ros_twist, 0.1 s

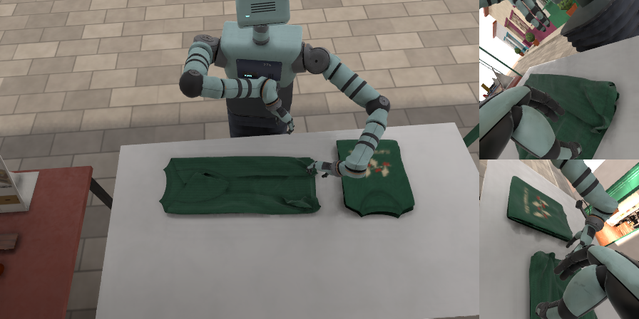R 310 129 171, 0 1 -100, 58 82 0, 45, tips 13 10 104, 18 68 105, 4 68 105. L 466 285 80, -3 -12 -99, 25 96 -12, 42, tips 13 -12 104, 18 -67 105, 3 -66 105. Base. Camera 1114 91 1284, -49 -10 -87, -13 99 -4

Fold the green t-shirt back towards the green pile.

right_twist: {linear: {x: 0.000, y: 0.000, z: 0.000}, angular: {x: 0.00, y: 0.00, z: 0.00}}
right_gripper: {position: 0.045}
right_thumb: {thumb_x: 0.000, thumb_y: 0.000, thumb_z: 0.000}
right_index: {index_x: 0.000, index_y: 0.000, index_z: 0.000}
right_middle: {middle_x: 0.000, middle_y: 0.000, middle_z: 0.000}
left_twist: {linear: {x: 0.034, y: -0.012, z: 0.013}, angular: {x: -0.03, y: 0.02, z: 0.69}}
left_gripper: {position: 0.042}
left_thumb: {thumb_x: 0.000, thumb_y: 0.000, thumb_z: 0.000}
left_index: {index_x: 0.000, index_y: 0.000, index_z: 0.000}
left_middle: {middle_x: 0.000, middle_y: 0.000, middle_z: 0.000}
cmd_vel: {linear: {x: 0.000, y: 0.000}, angular: {z: 0.00}}
